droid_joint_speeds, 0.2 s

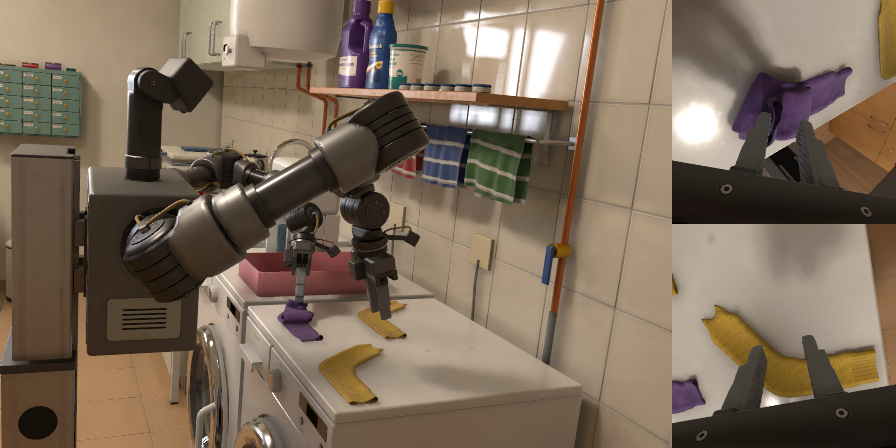R joints 127 16 -114 117 -65 11 8, 500 -116 982, 26 0 -97, 2 -100 0, 36. L joints 104 55 -107 114 -54 32 -40, 445 225 907, -18 -58 -79, -24 -76 61, 26. Torso joints 637. Base. Camera -50 -1242 1375, 36 92 -18, 93 -35 8

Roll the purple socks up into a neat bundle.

[0.00, 0.00, 0.00, -0.01, 0.00, 0.00, 0.00, 0.68, 0.20, -0.05, 0.04, 0.08, -0.22, -0.05, 0.19, 0.76, 0.000, 0.000, 0.000, 0.00]
